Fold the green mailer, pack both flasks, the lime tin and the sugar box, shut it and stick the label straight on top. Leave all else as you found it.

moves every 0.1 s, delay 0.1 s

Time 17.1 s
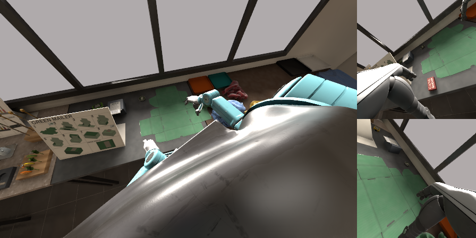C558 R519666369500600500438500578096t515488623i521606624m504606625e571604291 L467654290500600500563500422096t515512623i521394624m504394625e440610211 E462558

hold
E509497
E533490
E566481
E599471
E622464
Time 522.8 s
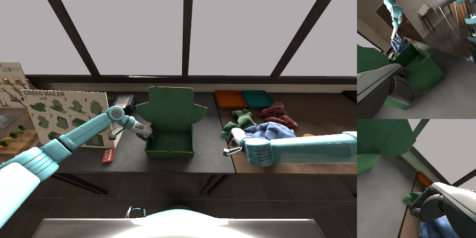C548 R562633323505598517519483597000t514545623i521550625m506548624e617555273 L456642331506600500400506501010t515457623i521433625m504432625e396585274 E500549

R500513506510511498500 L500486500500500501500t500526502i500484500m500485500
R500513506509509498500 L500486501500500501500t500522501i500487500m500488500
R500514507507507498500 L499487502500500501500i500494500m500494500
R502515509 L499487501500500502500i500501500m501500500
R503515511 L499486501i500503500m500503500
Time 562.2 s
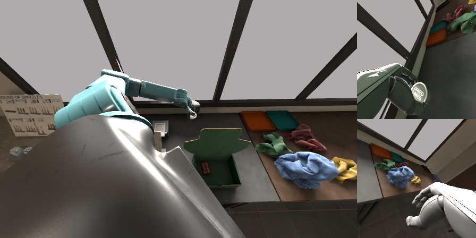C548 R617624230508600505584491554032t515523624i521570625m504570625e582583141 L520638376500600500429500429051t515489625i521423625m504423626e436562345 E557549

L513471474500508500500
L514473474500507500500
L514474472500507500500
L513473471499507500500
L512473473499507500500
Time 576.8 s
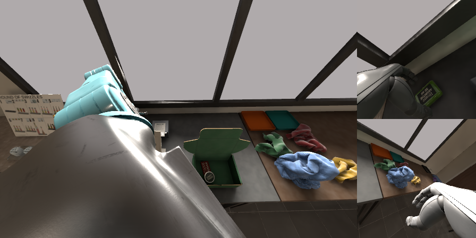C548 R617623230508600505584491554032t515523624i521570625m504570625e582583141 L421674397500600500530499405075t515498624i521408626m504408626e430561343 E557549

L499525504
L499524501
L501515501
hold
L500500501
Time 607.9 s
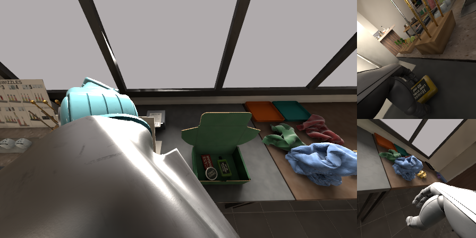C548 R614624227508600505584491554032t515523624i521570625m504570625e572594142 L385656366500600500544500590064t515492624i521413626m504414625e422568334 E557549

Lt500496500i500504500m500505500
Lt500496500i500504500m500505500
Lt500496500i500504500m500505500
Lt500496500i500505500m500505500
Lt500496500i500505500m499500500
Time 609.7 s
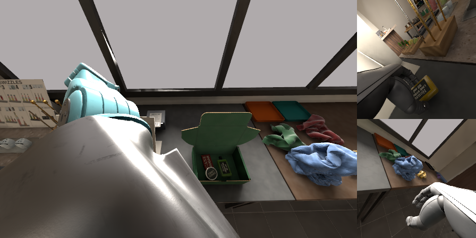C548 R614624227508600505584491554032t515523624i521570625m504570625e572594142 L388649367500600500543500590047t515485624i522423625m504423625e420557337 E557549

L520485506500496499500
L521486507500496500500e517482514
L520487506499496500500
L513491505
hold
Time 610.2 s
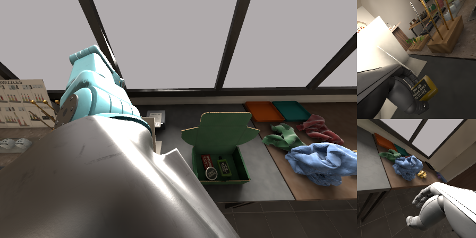C548 R614624227508600505584491554032t515523624i521570625m504570625e572594142 L398642370500600500537500593047t515485624i522423625m504423625e428546344 E557549

hold
L500500500
L500499500
R500496500e497501502 L499495500e499496499
R500489500e494496503 L498488501e496490498
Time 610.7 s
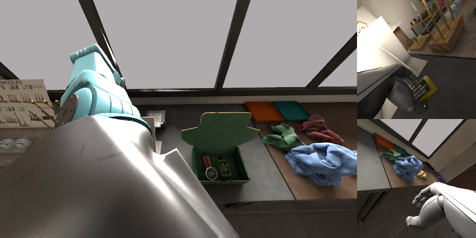C548 R614624227508600505584491554032t515523624i521570625m504570625e572594142 L398642370500600500536500593047t515485624i522423625m504423625e428546344 E557549

R500481500e493489504 L499482500e495483497
R500475500e494484504 L499476499e498476499
R500473500e495483504 L501473499e500472500
R500475500e496482503 L500473500e499473500
R500478500e496482502 L500477501e497478498
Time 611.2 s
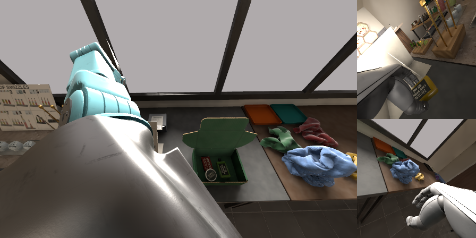C548 R615622228508600505584491554032t515523624i521570625m504570625e571598145 L400640371500600500537500593047t515485624i522423625m504423625e429546345 E557549

R500478500e496482502 L500479500e497480498
R500478500e496482503 L500478499e497479498
R500479500e495482502 L500478500e496479498
R500480500e495482502 L500478500e496480498
R500481500e495483503 L500479500e496481498
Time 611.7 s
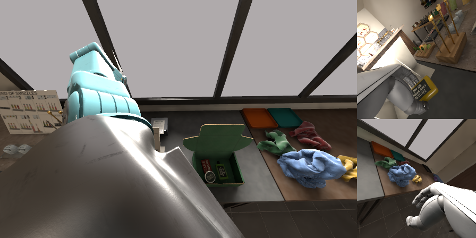C548 R617622229508600505584491554032t515523624i521570625m504570625e570599148 L401640372500600500537500593047t515485624i522423625m504423625e428545344 E557549

R500485500e493484503 L500484500e495486497
R500491500 L500492500
hold
R500500500
hold
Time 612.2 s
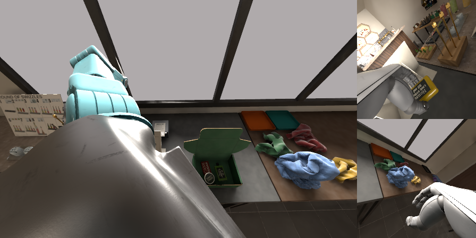C548 R617623230507600505584491554032t515523624i521570625m504570625e568600149 L402641372500600500536500593047t515485624i522423625m504423625e427547344 E557549

hold
L502499501501500500500
L516500505505500499500
L532500509509500498500
L538500510511498497500
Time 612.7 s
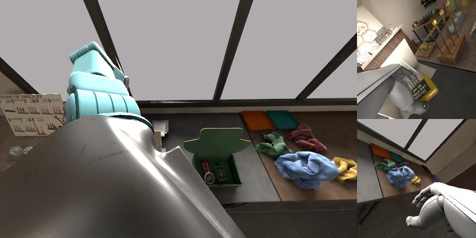C548 R617623230508600505584491554032t515523624i521570625m504570625e569600149 L408641375501600507537493593047t515485624i522423625m504423625e430542345 E557549

L538500509512495496500
L536500509513493495500
L535499509512492495500
L533499508511491494500
L531499507511490494500
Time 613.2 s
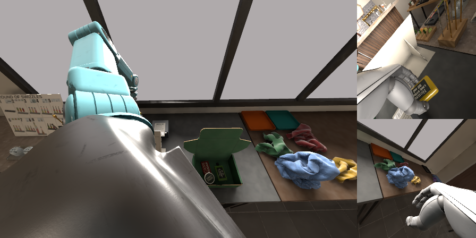C548 R617623230508600505584491554032t515523624i521570625m504570625e569600149 L426641380506596527525472593047t515485624i522423625m504423625e434533347 E557549

L529499506511489494500
L527500505509488493500
L526500504508488493500
L525499503508488493500
L524498503508488493500
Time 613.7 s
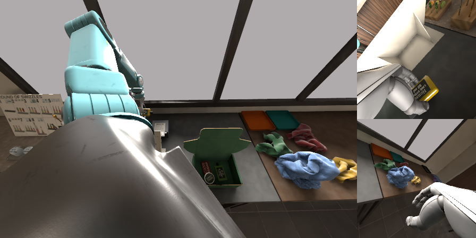C548 R617623230508600505584491554032t515523624i521570625m504570625e569600149 L441641383509589545502454589047t515485624i522423625m504423625e436527347 E557549

L522498503507487493500
L521498502506487492500
L521498502505487492500
L521499503505487492500
L521499503505487493500
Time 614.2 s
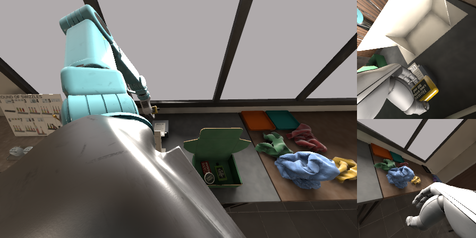C548 R617623230508600505584491554032t515523624i521570625m504570625e569600149 L452640385508581557475446580047t515485624i522423625m504423625e435525346 E557549

L521499502504487493500
L521497502503487492500
L521497501503486491500
L519498501503486492500
L519498501502486492500
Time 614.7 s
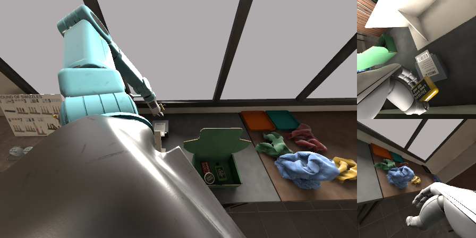C548 R617623230508600505584491554032t515523624i521570625m504570625e568600149 L463639387503576564448446566047t515485624i522423625m504423625e434525346 E557549

L519496501501487492500
L519495500501487492500
L519496499501486492500
L519496498500486492500
L520495498499486492500
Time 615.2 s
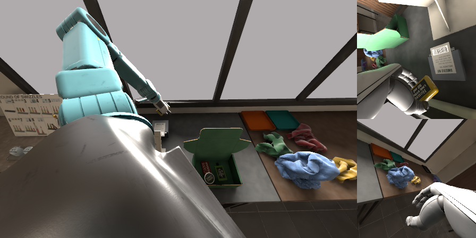C548 R617623230508600505584491554032t515523624i521570625m504570625e568600149 L473637387496575566424455547047t515485624i522423625m504423625e431527345 E557549

L520494498499486492500
L520493497499487492500
L520492496498487492500
L521491496497486492500
L522492496496486492500
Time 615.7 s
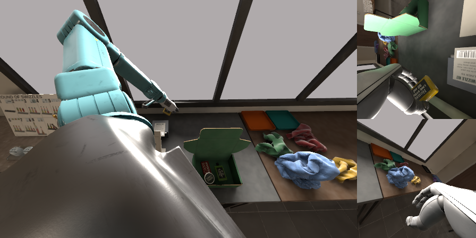C548 R617623230508600505584491554032t515523624i521570625m504570625e568600149 L483634386491578562410467529047t515485624i522423625m504423625e431528345 E557549

L521492495496487492500
L522492493496487492500
L522491493495487492500
L521491492494487492500
L522490491494488492500
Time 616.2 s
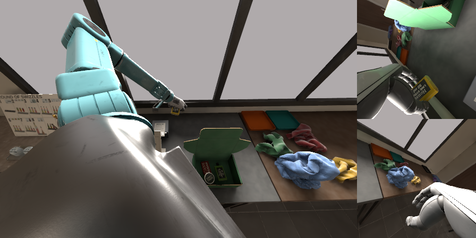C548 R617623230508600505584491554032t515523624i521570625m504570625e568600149 L494630382489584553402482508047t515485624i522423625m504423625e431529345 E557549

L523489491493488493500
L523487491492488493500
L522488491492488493500e503503502
L523488490492489493500
L523487488491489493500
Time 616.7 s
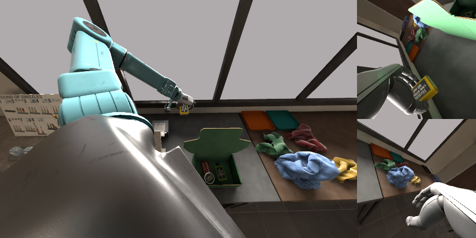C548 R617623230508600505584491554032t515523624i521570625m504570625e568600149 L506624377490592538401495487047t515485624i522423625m504423625e432531346 E557549

L522486488491490494500
L514491492494494496500
hold
hold
hold
L511494495495496497500
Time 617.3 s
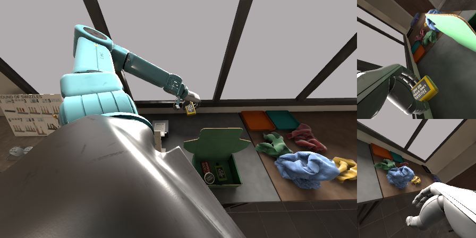C548 R617623230508600505584491554032t515523624i521570625m504570625e568600149 L513620372493596528403500476047t515485624i522423625m504423625e432535346 E557549

L521488491491491495500e492539496
Re496500501 L524485488488490495500e492560493
L525484486488491495500
L525484485487492496500
L527481484488493496500
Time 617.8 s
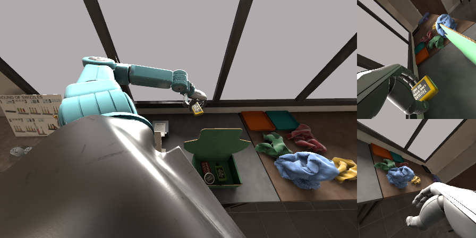C548 R617624230508600505584491554032t515523624i521570625m504570625e568601149 L523615367497599511407502463047t515485624i522423625m504423625e431556344 E557549

L522482478492496498500
L517483471
L516483467500501500500
L518483466500502500500
L520484467500503500500
